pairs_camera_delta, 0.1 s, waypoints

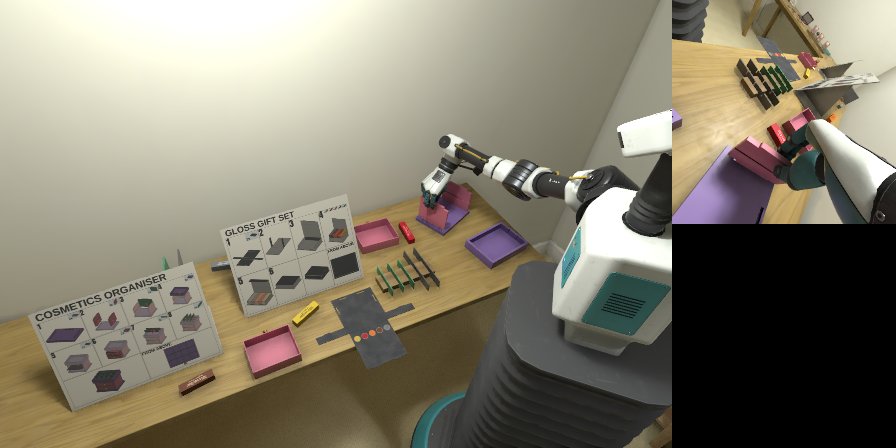R 358 -73 1640, -4 67 74, -71 50 -49, 3, tips 15 38 125, 24 55 126, 7 56 125, -10 43 56, -22 42 51. Base. Camera 1981, -2 -72 -69

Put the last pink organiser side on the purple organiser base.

position x=+0 y=+1 z=-1 rotation rx=+0.0 ry=-0.5 rz=+0.3 grip=-3 thumb thumb_x=+3 thumb_y=+18 thumb_z=-7 index index_x=-1 index_y=-8 index_z=-3 middle middle_x=-1 middle_y=-9 middle_z=-5 ring ring_x=+0 ring_y=+0 ring_z=+0 little little_x=+0 little_y=+0 little_z=+0 | base forward=+0 left=+0 turn_left=+0.0
